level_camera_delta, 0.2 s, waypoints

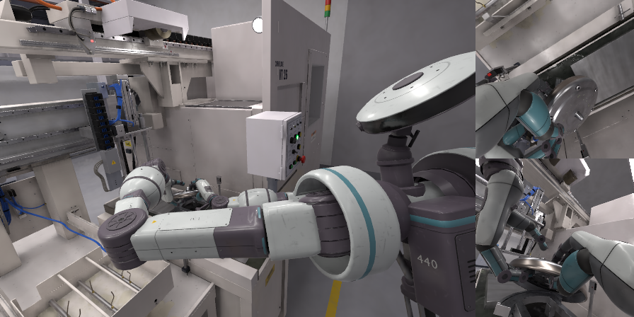R -262 573 1078, -60 53 61, -12 -81 58, 23, tips 19 39 151, 31 82 153, 6 84 154. L -323 550 1057, 42 37 82, 17 -93 34, 57, tips 21 -23 154, 30 -108 155, 6 -93 155. Camera 726, -1 34 94, 100 4 0

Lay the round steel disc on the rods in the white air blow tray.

R501495497497501499485t509523493i499483494m500487495 L484517499474476480499t500500499i499503500m500500500
